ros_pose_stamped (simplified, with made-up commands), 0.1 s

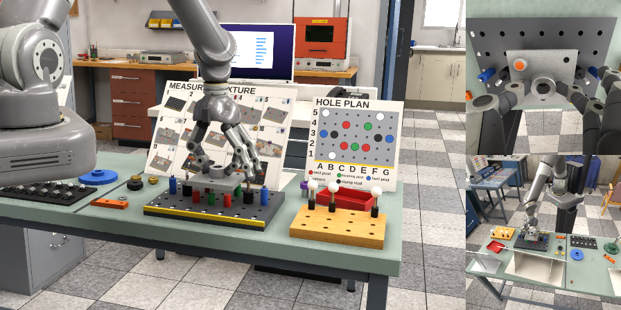R 501 161 86, 1 -2 -100, 66 -75 2, 35, tips 0 -31 175, 30 94 176, 0 28 177, -30 95 176. Base. Camera -22 -920 440, 45 86 -26, 89 -46 1
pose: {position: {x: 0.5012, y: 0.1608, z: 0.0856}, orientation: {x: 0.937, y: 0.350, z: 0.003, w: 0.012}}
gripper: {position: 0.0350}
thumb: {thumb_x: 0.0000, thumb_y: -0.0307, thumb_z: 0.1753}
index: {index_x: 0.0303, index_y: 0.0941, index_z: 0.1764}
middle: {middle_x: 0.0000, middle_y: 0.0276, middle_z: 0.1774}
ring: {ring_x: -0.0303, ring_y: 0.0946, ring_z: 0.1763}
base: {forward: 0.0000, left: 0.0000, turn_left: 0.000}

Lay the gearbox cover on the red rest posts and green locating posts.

pose: {position: {x: 0.5007, y: 0.1620, z: 0.0815}, orientation: {x: 0.937, y: 0.350, z: 0.003, w: 0.012}}
gripper: {position: 0.0203}
thumb: {thumb_x: 0.0000, thumb_y: -0.0067, thumb_z: 0.1671}
index: {index_x: 0.0303, index_y: 0.0940, index_z: 0.1764}
middle: {middle_x: 0.0000, middle_y: -0.0084, middle_z: 0.1614}
ring: {ring_x: -0.0303, ring_y: 0.0942, ring_z: 0.1764}
base: {forward: 0.0002, left: 0.0001, turn_left: 0.000}
